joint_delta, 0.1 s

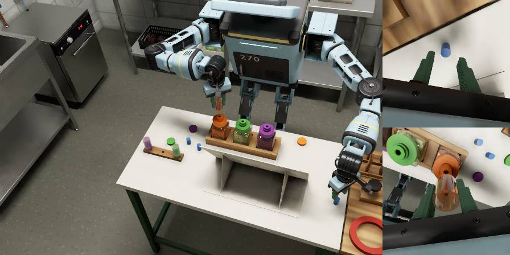R joints 113 33 -80 117 96 -99 48, 401 -109 241, 0 0 -100, 60 -80 0, 35. L joints 104 47 -96 58 -89 77 -117, 595 453 75, 0 1 -100, 80 -60 0, 39. Torso joints 450. Base. Camera 1487 336 1410, -59 -32 -74, -37 92 -11

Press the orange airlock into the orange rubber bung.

R484502490506480510501498
